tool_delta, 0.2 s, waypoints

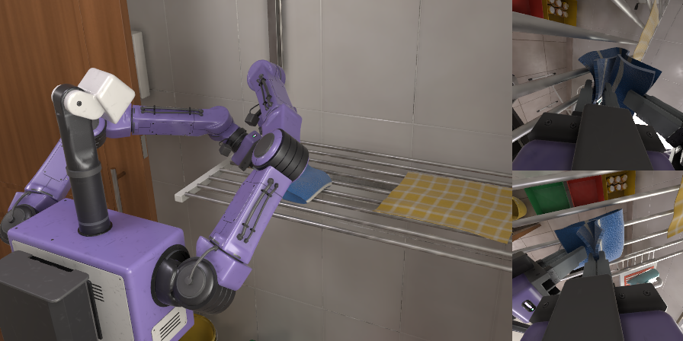R 50 601 1377, 22 97 -13, 84 -25 -48, 6. L 20 658 1395, 71 57 -40, 50 -82 -29, 22. Camera 1847, -2 42 91, 100 5 0

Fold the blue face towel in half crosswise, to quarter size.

R500494504497500500499 L498498488501501500500
